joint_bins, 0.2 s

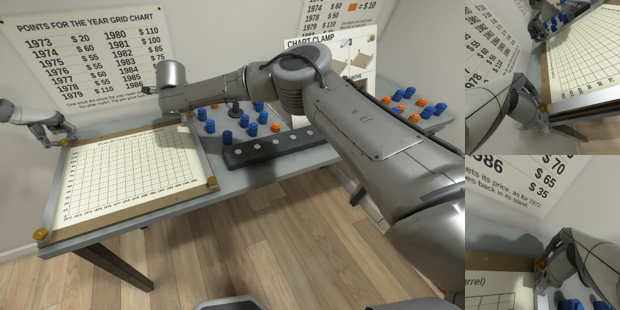R joints 93 15 -96 69 62 -68 97, 775 89 808, -1 0 -100, 98 -21 -1, 19, tips 16 26 122, 17 75 124, 7 47 80, -11 44 71. L joints 71 78 -79 75 132 -55 -60, 675 486 808, 1 0 -100, -55 84 -1, 9, tips 17 -33 122, 18 -68 123, 7 -49 68, -11 -47 60. Torso joints 576. Base. Camera 135 -6 1274, 67 -8 -74, -12 -99 0

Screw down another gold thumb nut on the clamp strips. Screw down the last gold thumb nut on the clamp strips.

128 128 128 128 128 128 128 48 128 128 128 128 128 128 128 128 128 128 128 128 128 128 128 128 128 128 128 0 126 148 136 124 110 139 128 128 128 128 129 128 128 128 128 128
